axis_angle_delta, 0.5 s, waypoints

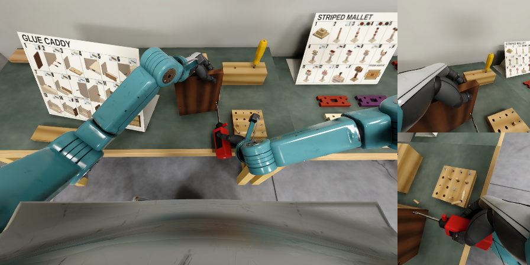R 385 -93 859, 58 63 -51, 8 -67 -74, 36, tips 15 20 124, 20 70 125, 4 71 125. L 544 -46 987, 1 -67 -74, -100 -4 2, 11, tips 17 -35 124, 20 -62 125, 4 -61 125. Base. Head 0 62. Camera 111 0 1409, 47 0 -88, 0 -100 0

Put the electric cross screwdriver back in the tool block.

right position: 0.4 -0.1 0.0; rotation: 0.99 0.11 0.00 18.4; gripper: 2.1; thumb: 0.6 3.4 -1.1; index: -0.1 -2.4 -0.7; middle: 0.1 -1.4 -0.5
left position: -0.4 -0.1 -0.9; rotation: 0.39 0.87 -0.29 1.3; gripper: 0.0; thumb: 0.1 -4.2 -2.5; index: -0.1 2.9 -1.4; middle: 0.2 1.7 -0.8
base: 0.0 0.0 0.0
head: -0.4 -0.6
